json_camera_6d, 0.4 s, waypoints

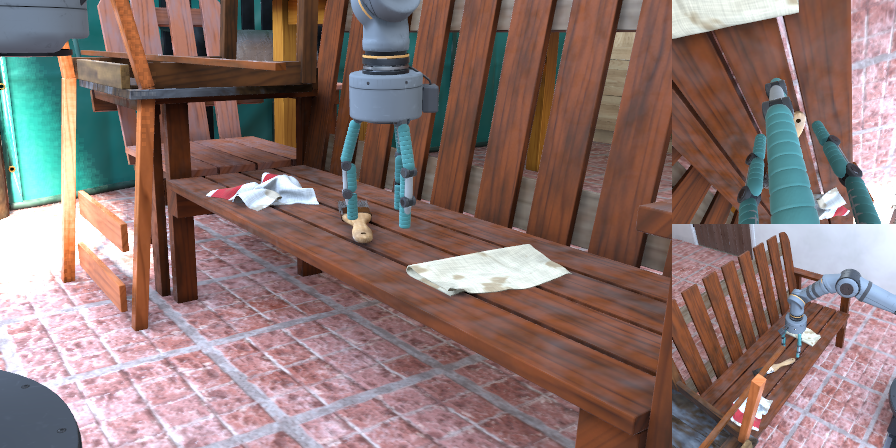R 72 -19 981, 2 94 33, -50 29 -81, 80. Base. Camera 599, 1 -96 -27
{"arm": {"position": [0.072, -0.019, 0.981], "rotation": [0.865, 0.145, -0.480, -0.500, 0.294, -0.814], "gripper": 0.080}, "base": [0.000, 0.000, 0.000]}

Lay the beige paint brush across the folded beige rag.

{"arm": {"position": [0.050, -0.024, 1.044], "rotation": [0.892, 0.119, -0.436, -0.451, 0.259, -0.854], "gripper": 0.080}, "base": [0.000, 0.000, 0.000]}
